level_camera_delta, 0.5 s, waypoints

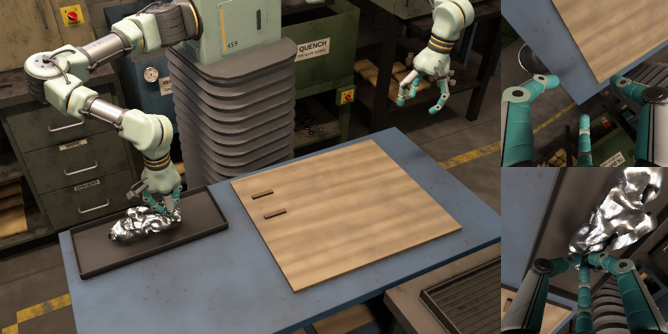R -241 866 877, 0 100 0, -41 0 91, 12, tips 0 -14 146, 12 7 146, -12 7 147. L 420 739 1138, -24 97 -10, -89 -26 -37, 84, tips 0 50 147, 43 -25 147, -43 -25 147. Camera 921, -2 64 77, 100 4 0

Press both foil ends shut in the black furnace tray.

R497470499500500500501t500500501i501500500m500500500 L500500500500500500501t500500500i500499500m500500500
